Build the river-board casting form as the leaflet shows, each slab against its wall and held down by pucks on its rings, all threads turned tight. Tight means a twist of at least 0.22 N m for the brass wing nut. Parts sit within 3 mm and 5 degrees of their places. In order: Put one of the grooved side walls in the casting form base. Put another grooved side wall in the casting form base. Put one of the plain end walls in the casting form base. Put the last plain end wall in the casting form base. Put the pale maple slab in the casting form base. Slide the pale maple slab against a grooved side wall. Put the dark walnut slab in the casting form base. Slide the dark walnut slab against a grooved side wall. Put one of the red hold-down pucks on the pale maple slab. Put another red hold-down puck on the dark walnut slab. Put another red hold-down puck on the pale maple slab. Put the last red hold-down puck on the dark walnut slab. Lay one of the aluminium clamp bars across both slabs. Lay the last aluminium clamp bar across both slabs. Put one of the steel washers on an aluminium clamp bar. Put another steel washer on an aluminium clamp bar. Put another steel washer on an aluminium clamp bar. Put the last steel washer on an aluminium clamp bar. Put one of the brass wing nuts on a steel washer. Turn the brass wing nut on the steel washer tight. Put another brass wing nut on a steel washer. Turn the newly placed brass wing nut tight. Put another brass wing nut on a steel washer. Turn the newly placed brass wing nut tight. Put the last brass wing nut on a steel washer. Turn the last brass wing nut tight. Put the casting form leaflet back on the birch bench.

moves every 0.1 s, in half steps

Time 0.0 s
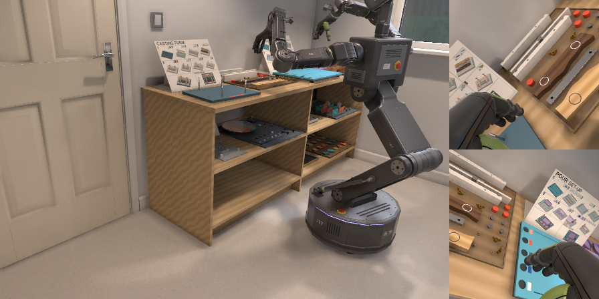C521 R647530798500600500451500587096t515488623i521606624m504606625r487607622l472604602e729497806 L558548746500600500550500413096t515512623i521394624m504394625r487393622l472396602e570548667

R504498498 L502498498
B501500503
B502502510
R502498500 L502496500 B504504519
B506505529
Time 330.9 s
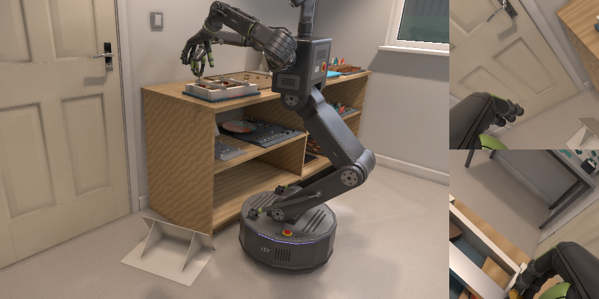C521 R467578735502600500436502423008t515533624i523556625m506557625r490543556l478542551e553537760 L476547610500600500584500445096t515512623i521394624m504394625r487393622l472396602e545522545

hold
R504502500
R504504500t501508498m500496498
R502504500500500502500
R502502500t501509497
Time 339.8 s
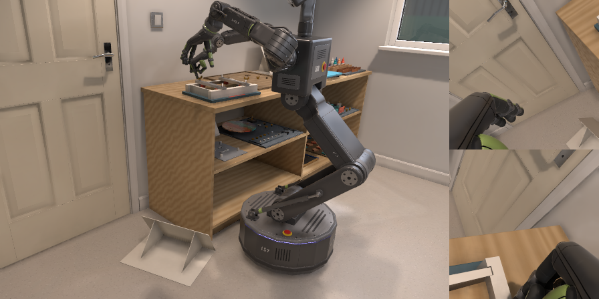C521 R464582734500600499400500507000t521543580i518544623m506544575r490540566l478538560e558524763 L477547610500600500584500445096t515512623i521394624m504394625r487393622l472396602e545522545

R510498541i499505502
R524500537i499506502
R536500524i499504501
R540500504e526482519
R538498486
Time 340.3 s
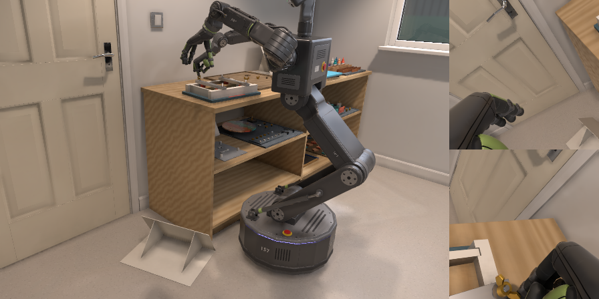C521 R469582740499600499400499508000t521544580i516552626m506544575r490540566l478538560e564522769 L477547611500600500583500445096t515512623i521394624m504394625r487393622l472396602e545522545

R527498473i500498499
R514498467
R500498466i500498499
R485498468
R474498477
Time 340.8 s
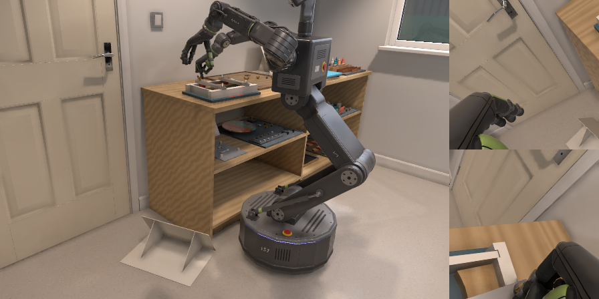C521 R471582732499600499400499508000t521544580i518546624m506544575r490540566l478538560e563521767 L477547611500600500583500445096t515512623i521394624m504394625r487393622l472396602e545522545

R467498490i499503501
R467498506i499503501
R472500521
R484500533i499504501
R498500538
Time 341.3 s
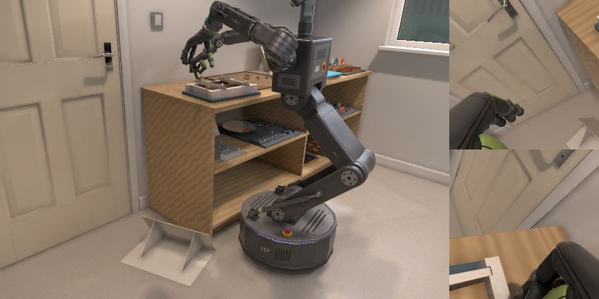C521 R463582734499600499400499508000t521544580i518545624m506544575r490540566l478538560e558524764 L477547610500600500584500445096t515512623i521394624m504394625r487393622l472396602e545522545

R512498540i499504501e516496516
R526500535i499505501
R538500520
R542498503i499504501
R536498486
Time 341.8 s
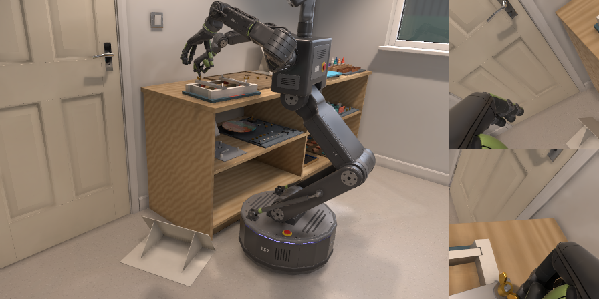C521 R468582740499600499400499508000t521544580i517549625m506544575r490540566l478538560e564523769 L476547611500600500584500445096t515512623i521394624m504394625r487393622l472396602e545522545

R525498473
R512498467
R498498464
R483498468i499503500
R472498477i499505501
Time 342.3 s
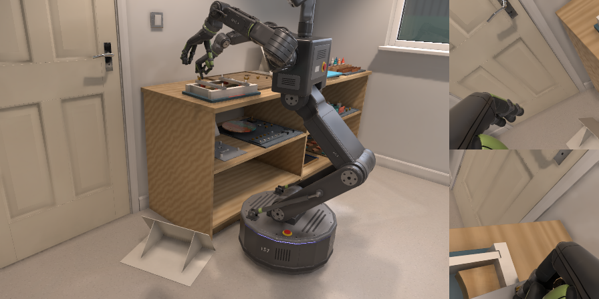C521 R471582732499600499400499508000t521544580i517547624m506544575r490540566l478538560e562522767 L477547610500600500583500445096t515512623i521394624m504394625r487393622l472396602e545522545

R466498494e475502475
R467500510i499507502
R475500523
R486500535
R500498538i498507501
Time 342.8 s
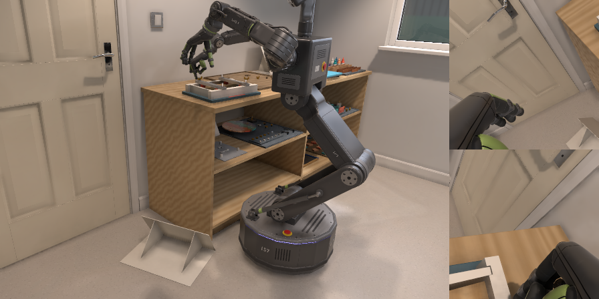C521 R464582733499600499400499508000t521544580i517548625m506544575r490540566l478538560e558524764 L477547610500600500584500445096t515512623i521394624m504394625r487393622l472396602e545522545

R516498538i498507501
R529498529i499506501
R536498516i499505501
R536500500i499503500
R534500484
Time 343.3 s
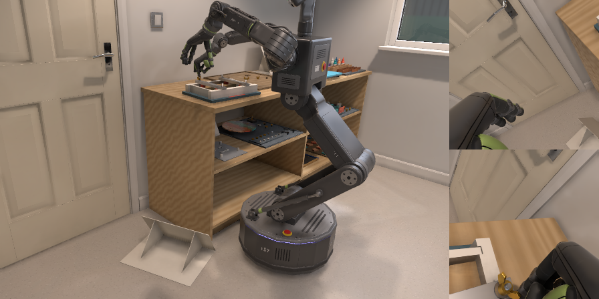C521 R470582740499600499400499508000t521544580i516554626m506544575r490540566l478538560e564523770 L476547611500600500583500445096t515512623i521394624m504394625r487393622l472396602e545522545

R523498472i500501500e502482496
R510498465i500500499e491486487
R496498461
R484498466i500500499
R472498481
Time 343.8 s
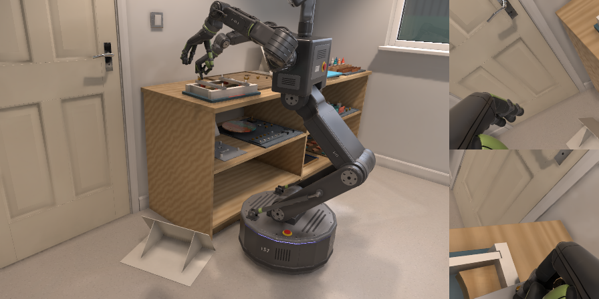C521 R471582732499600499400499508000t521544580i517548624m506544575r490540566l478538560e562521767 L477547610500600500583500445096t515512623i521394624m504394625r487393622l472396602e545522545

R464498496
R466500512i499506501
R475500525i498507502
R488498535
R504498539i498508502
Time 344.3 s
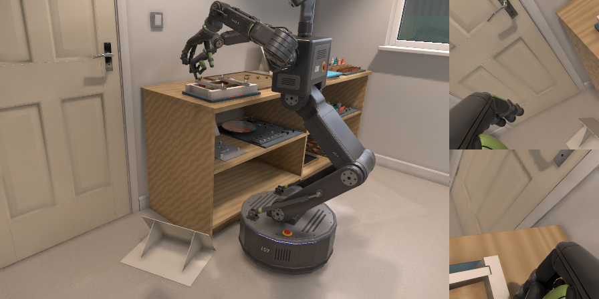C521 R463582735499600499400499508000t521544580i517548624m506544575r490540566l478538560e558525764 L477547610500600500584500445096t515512623i521394624m504394625r487393622l472396602e545522545

R518498536i498508501
R529500527i499506501e526490523
R528500519i499505501
R519500512i499501500
R506498505i500501500
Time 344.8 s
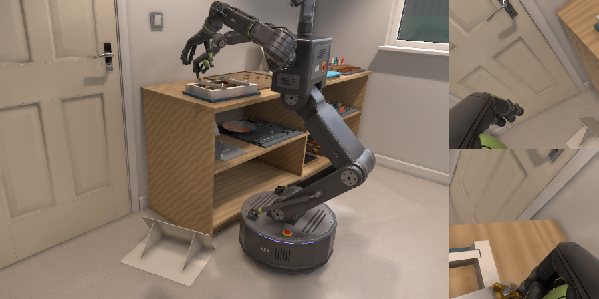C521 R467582740499600499400499508000t521544580i516557627m506544575r490540566l478538560e563524768 L476547610500600500584500445096t515512623i521394624m504394625r487393622l472396602e545522545

R494494497i500497499
R492484495i500499499
R496472498i500499499
R502462498i500499499
R504460498i500499499
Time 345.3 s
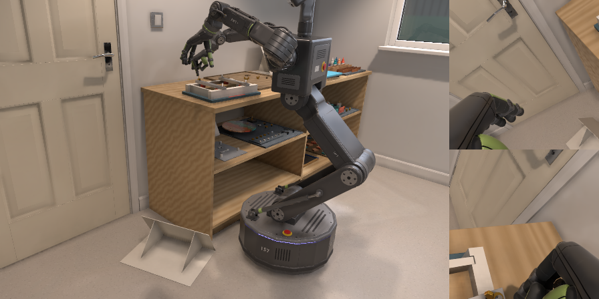C521 R466578740499600499400499508000t521544580i517550625m506544575r490540566l478538560e562522767 L476547610500600500583500445096t515512623i521394624m504394625r487393622l472396602e545522545

R504470502i500499500
R502486502i500501501
Ri500501500
hold
hold
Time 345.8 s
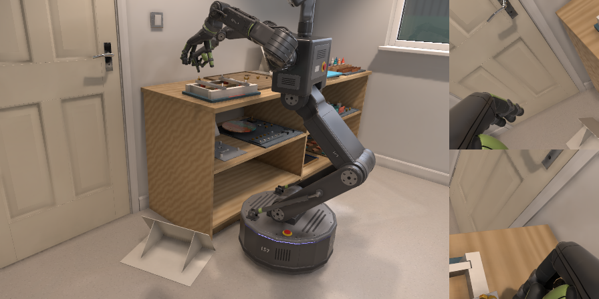C521 R466574740499600499400499508000t521544580i518546624m506544575r490540566l478538560e562521767 L477547610500600500584500445096t515512623i521394624m504394625r487393622l472396602e545522545

Rt500500502i499505501
Rt499500515i498519505m500500511r500499505l500500501
Rt497484537i499536505m499510531r499501524l501498514
Rt495456542i500548502m498539547r498527550l498510538
Rt495445527i503541498m498559538r497554550l495543546
Rt497460509i504524497m499552519r498564530l493566527
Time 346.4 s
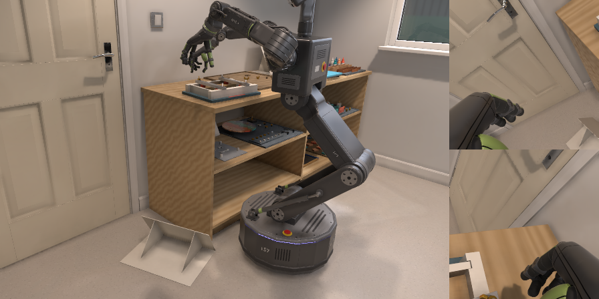C521 R466574740499600499400499508061t516508625i517591628m504576622r488561615l476547598e562521767 L477547610500600500584500445096t515512623i521394624m504394625r487393622l472396602e545522545

Rt499480498i504515496m500526503r500538508l494556505
Rm500510500r500518498l499527494
Rr500508498l500509496
Rm500503500
R503500494498500500500t500511501i500490500m500489499r500490499l501494503
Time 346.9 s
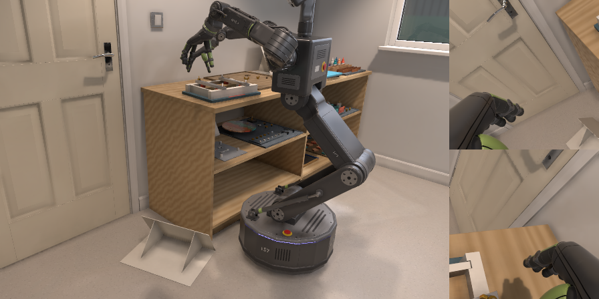C521 R466574740499600499400499508096t515488623i521602625m504606626r487606622l472604602e562521767 L477547610500600500584500445096t515512623i521394624m504394625r487393622l472396602e545522545

R504504480490498501500r500488500
R507510471486496502500t500514501i500490500m500489500r500488500l501492504
R507514469484496502500t500505501i500502500m500499501l500495502
R507516475486496500500t500520500i500493500m500494500r500496500l500495502e502512504
R504518482490498499500t500505500i500497500m500498500r500497500
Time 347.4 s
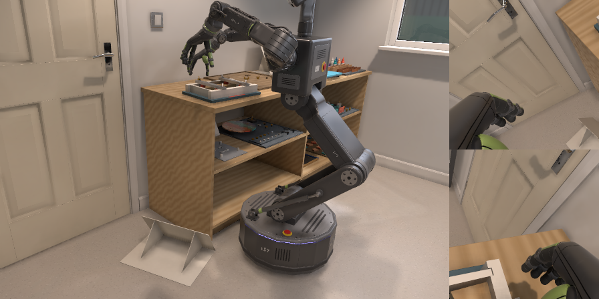C521 R467577733498599488400499505074t515505625i521593626m504594626r488592622l473593608e562524768 L477547610500600500584500445096t515512623i521394624m504394625r487393622l472396602e545522545

R503520492t501521498i500488500m500493499
R502518496t500492499i500501499m500498500
R504512500
hold
Ri500502500
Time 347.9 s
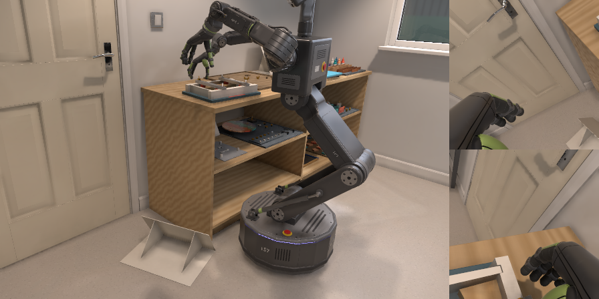C521 R467581731499599486400500505068t515506624i521589625m504589625r488590622l473592608e562526768 L477547610500600500584500445096t515512623i521394624m504394625r487393622l472396602e545522545

hold
hold
Rt500516500r500486500
Rt499528501r498487501
Rt499527500r497486500
Rt501525498r499487500
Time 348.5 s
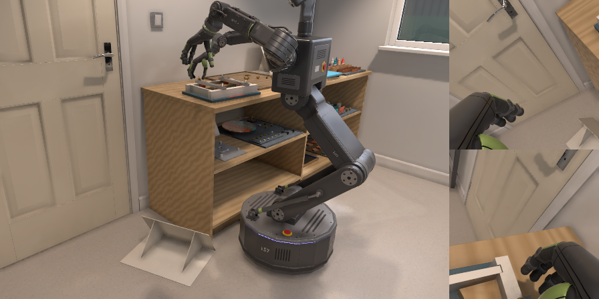C521 R467581731499599486400500505044t514530625i521589625m504589625r485576622l472591608e562526768 L477547610500600500584500445096t515512623i521394624m504394625r487393622l472396602e545522545

Rt502516498r500487499
Rr501487499
Rt501506499r501487498
Rt501511497r502488498
Rt502515494r502489497
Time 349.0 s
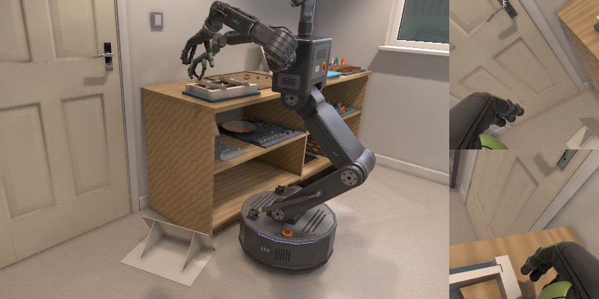C521 R467581731499599486400500505033t516541624i521589625m504589625r487559621l472591608e562526768 L477547610500600500583500445096t515512623i521394624m504394625r487393622l472396602e545522545

Rr502487496
Rt501513494r501486495
R500498500r501488495
Rt500511494
Rt499511494
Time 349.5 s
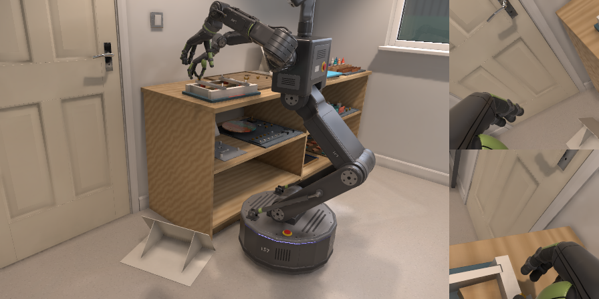C521 R467582731499599486400500504029t516545622i521589625m504589625r487553620l472591608e562526768 L476547610500600500584500445096t515512623i521394624m504394625r487393622l472396602e545522545

hold
R502494498
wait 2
R500494500500516502500
R498496502500532502500
R498496502500536502500
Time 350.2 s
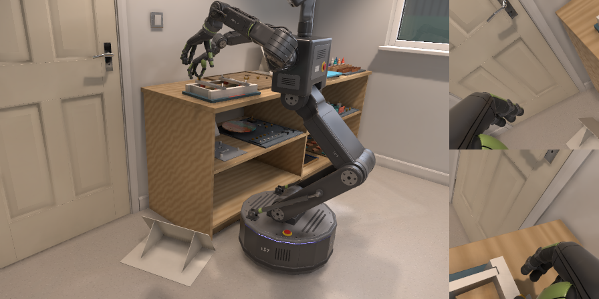C521 R467582731496599486402499519031t516543622i521589625m504589625r487553620l472592608e562524767 L477547610500600500583500445096t515512623i521394624m504394625r487393622l472396602e545522545

R498496502500536500500e488478481
R498496502500538500500
R498496502500538500500
R498498504500538500500t503513494
R498498504500538500500
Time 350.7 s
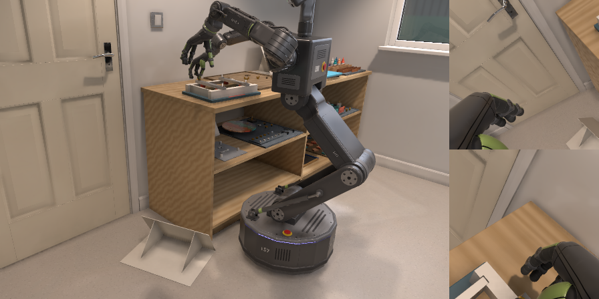C521 R465582731492599487414499550033t516541622i521589625m504589625r487554620l472592608e558520762 L477547610500600500584500445096t515512623i521394624m504394625r487393622l472396602e545522545

R500498504500538500500e479486470
R500498502500538500500
R500498504500538500500t503515494
R498498504500538500500
R500498504500538500500
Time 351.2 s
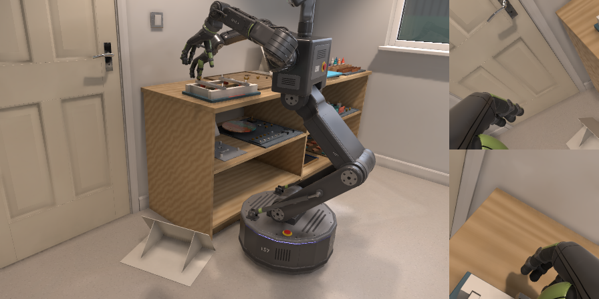C521 R464581732488599491436499576035t515539623i521589625m504589625r487557621l472592608e553518755 L477547610500600500584500445096t515512623i521394624m504394625r487393622l472396602e545522545

R500500504500534500500
R500500504500522500500
R502500502
hold
hold
Rt505522492r502484492
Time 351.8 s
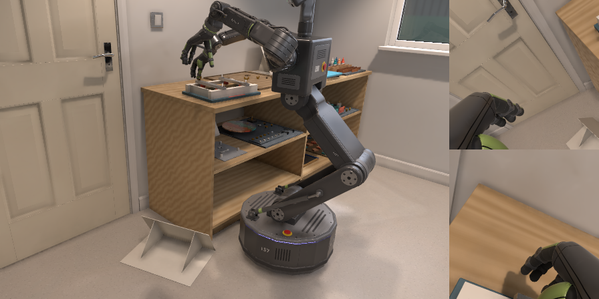C521 R464581732487599492445499584036t515538623i521589625m504589625r487558622l472592608e551518751 L477547610500600500584500445096t515512623i521394624m504394625r487393622l472396602e545522545

Rt505523491
Rt506523491
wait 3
Rr503484492
hold
hold
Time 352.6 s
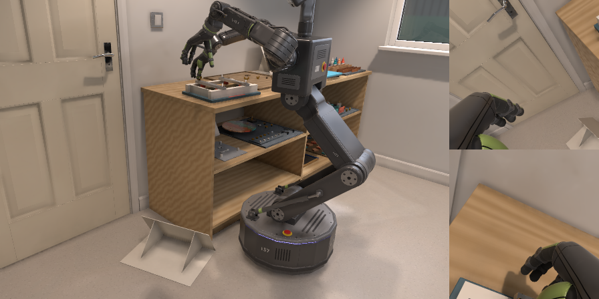C521 R464581732487599492445499583035t515540624i521589625m504589625r487557621l472592608e551518752 L477547610500600500584500445096t515512623i521394624m504394625r487393622l472396602e545522545

R502500502500498500500t502511496r501492497
R502498500500492500500t499500500r499500500l499500500
R502498500498488500500t500498500i500502500m500502500r500502500l500502500
R502496500498488500500t500496500i500505500m500505500r500504500l500504499e506494505
R502492500500490500500t500496500i500503500m500503500r500504500l501502499
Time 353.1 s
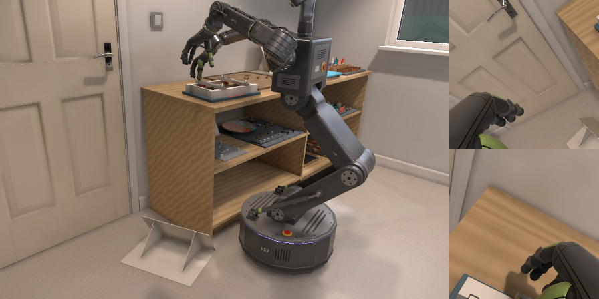C521 R464581732488599490437500578041t515537624i521593625m504592625r487560621l471594607e553518753 L477547611500600500584500445096t515512623i521394624m504394625r487393622l472396602e545522545

R502486498500492500500i500498500m500498500l501498501
R502480498500494500500t500485501i500493500m500493500r500508500l501493501
R502474500t500481501i500491500m500491500r500514500l501490502
R502468500t500483500i500490500m500491500l501493501
R502468500t500490500m500493500r501512500l501495500
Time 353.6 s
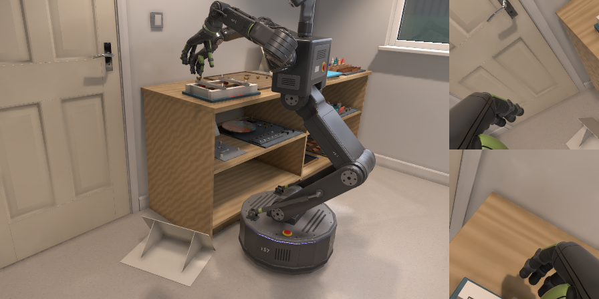C521 R464575732489599490435500576050t515517625i521582625m504582625r486574622l472585609e554515754 L477547610500600500584500445096t515512623i521394624m504394625r487393622l472396602e545522545

R502480502
Rt500498500
hold
R502498500
hold
Rt500497500i501503501m500501500r500499500
Rt500489501i501512502m501508501r500487496l501493500
Rt500480500i502521500m502518501r501467477l504472493
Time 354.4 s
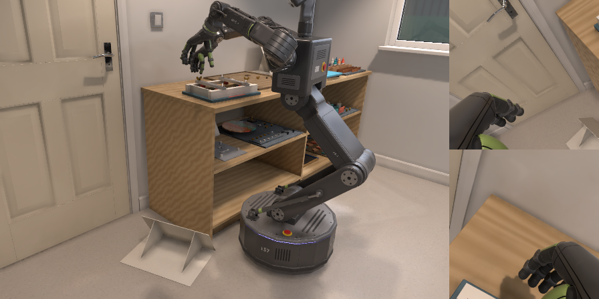C521 R464573732489599490435500576057t515511625i521584627m504582626r487577621l473581609e554515754 L477547610500600500584500445096t515512623i521394624m504394625r487393622l472396602e545522545

Rt500477498i502520498m502523500r502464458l507457472
Ri502514497m502519499r503477454l505466456
Rr502491470l503485461
Rr500498488l500499478
Rr500500497
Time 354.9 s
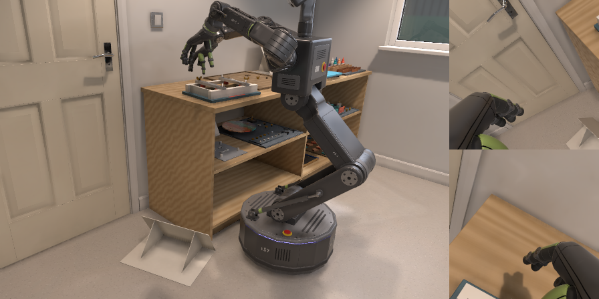C521 R464573732489599490435500576096t515489623i524606624m506606625r490540570l478539563e554515754 L477547610500600500584500445096t515512623i521394624m504394625r487393622l472396602e545522545

Rr500501496l500500496
Rr500500498
Rr500500498
Rr500500499
hold
R513498509t500517502i500485501m500488500r500500499
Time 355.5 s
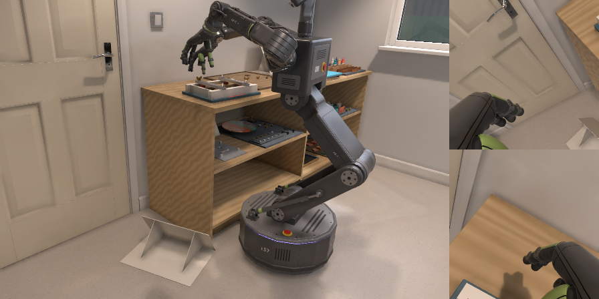C521 R464573732489599490435500576096t515488623i524606624m507606625r490540567l478539559e554515754 L477547610500600500584500445096t515512623i521394624m504394625r487393622l472396602e545522545

R530498523
R550496544500498500500t500515501i500487501m500489500e538484542
R568494558500496498500t500510500i500489500m500488500e558478557
R579494567500496498500t500511500i500488500m500488500
R581496569502496498500t500513500m500488500
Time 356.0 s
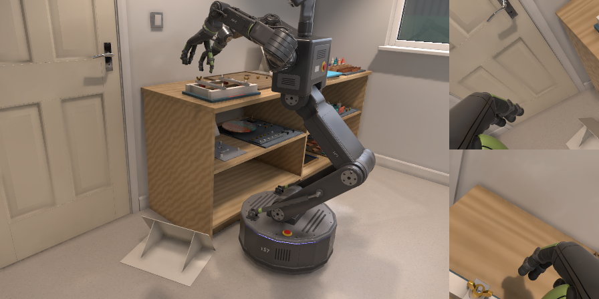C521 R478573744489599491433500574061t515510625i524584626m506587626r490540566l478539559e567511767 L477547611500600500583500445096t515512623i521394624m504394625r487393622l472396602e545522545

R581498569t500511500i500489500m500488500
R579500567502498496500t500509500i500489500m500488500e583494551
R579500569502496496500t500499500i500499500m500498500e584496543
R581500569t501511498i499494499m500494499r500500498l501501499e590504542
R581502569500498498500t500504500i500497500m500495500r500500499l501500500e592510538
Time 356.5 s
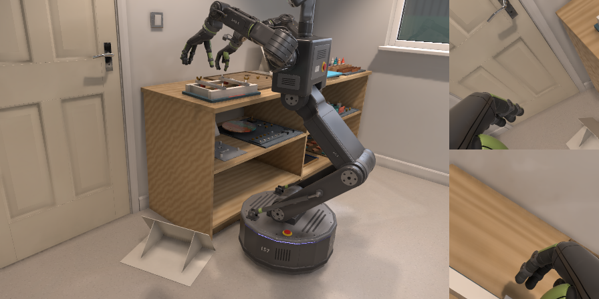C521 R500573763491599493431499572039t515520625i524574625m506575625r490540566l478539559e591511781 L477547610500600500584500445096t515512623i521394624m504394625r487393622l472396602e545522545

R581502571500498496500t501514497i499491499m500492498r500500499l501500500
R581504571502498496500t500499500i500499500m500497500r500500501l500500501
R579504569502498498500
R579506569502498498500m500501501e595526514
R579508571502498496500t500497501e592530508
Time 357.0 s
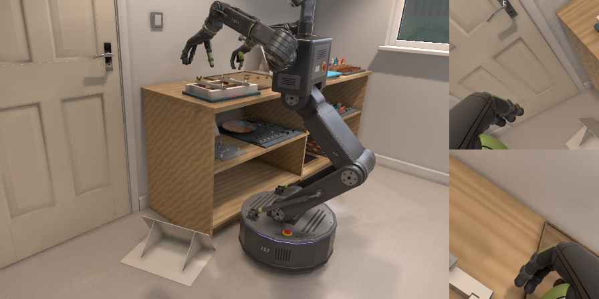C521 R522574782493600494430499571029t515526624i523569625m506569625r490540566l479539559e617517788 L477547610500600500583500445096t515512623i521394624m504394625r487393622l472396602e545522545

R579508571502498496500e590534502
R579510569e589538496
R577508569500498498500
R577510571502498498500
R577510571
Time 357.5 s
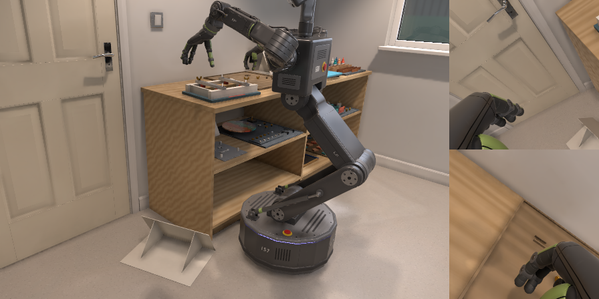C521 R544577802495600496428499570030t515524624i523569625m506569625r490540566l479539560e641529787 L477546610500600500584500445096t515512623i521394624m504394625r487393622l472396602e545522545

R577512569502500496500
R577512569
R575512571502498498500
R575510571502498498500
R577510569
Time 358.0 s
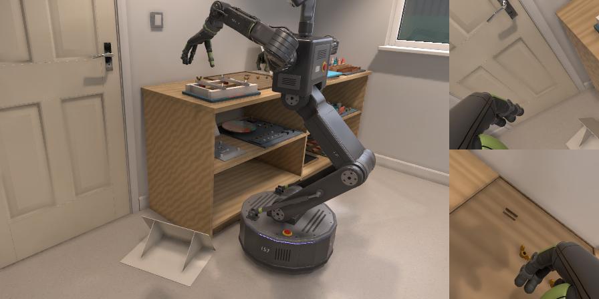C521 R564580819496600498428499569030t515524624i523569625m506569625r490540566l479539560e657540781 L477546610500600500584500445096t515512623i521394624m504394625r487393622l472396602e545522545

R577512569502500496500
R577512571
R575512569e516522486
R575510569502500498500e513520489
R573510568e509514491
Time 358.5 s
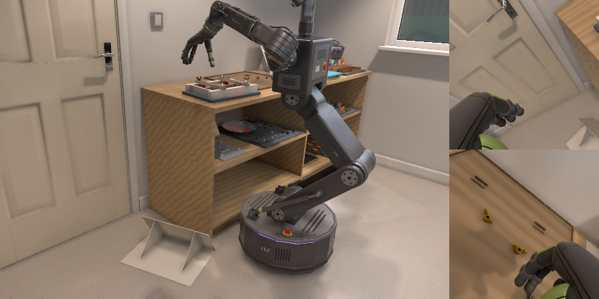C521 R588584841498600499428499569030t515524624i523569625m506569625r490540566l479539560e663546777 L477546611500600500583500445096t515512623i521394624m504394625r487393622l472396602e545522545

R571512564502500498500
R560512555
R546516541502500498500
R527518527
R511518511
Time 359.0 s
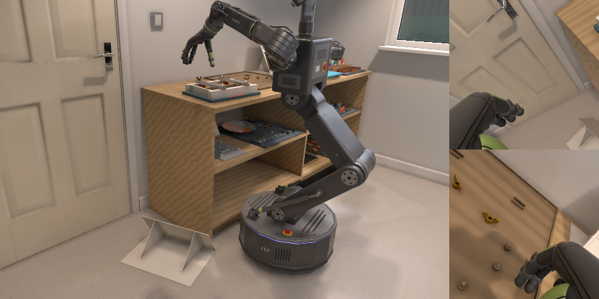C521 R603588854499600500428499569030t515524624i523569625m506569625r490540566l479539560e664547776 L477546611500600500583500445096t515512623i521394624m504394625r487393622l472396602e545522545

R502514504
R500508500
hold
hold
hold
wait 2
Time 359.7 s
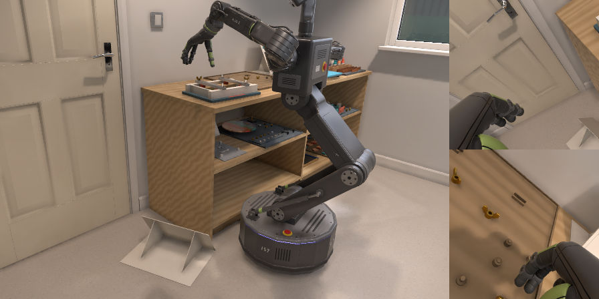C521 R604590854499600501428499569030t515524624i523569625m506569625r490540566l479539560e664547776 L477546611500600500584500445096t515512623i521394624m504394625r487393622l472396602e545522545

R494500501
hold
hold
hold
R498512498
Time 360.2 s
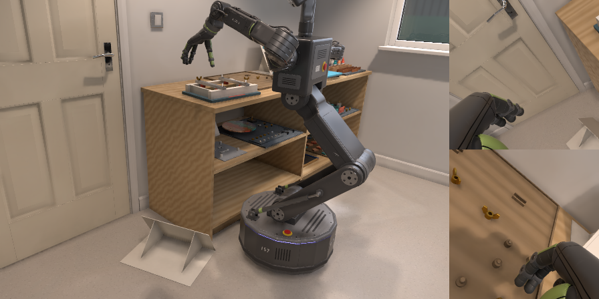C521 R603591854499600501428499569030t515524624i523569625m506569625r490540566l479539560e663547776 L477546611500600500584500445096t515512623i521394624m504394625r487393622l472396602e545522545

R498524498498500498500
R498526498
R498520500
R498518500
R498516500
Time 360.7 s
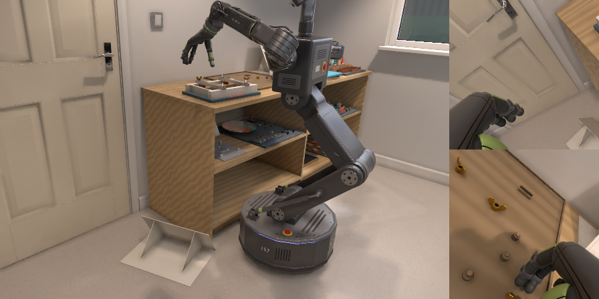C521 R603597854500600500428500569030t515524624i523569625m506569625r490540566l479539560e663546777 L477546611500600500584500445096t515512623i521394624m504394625r487393622l472396602e545522545

R498514500
R498512500
R498508500
hold
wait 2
Rt500506500i500496500m500495500
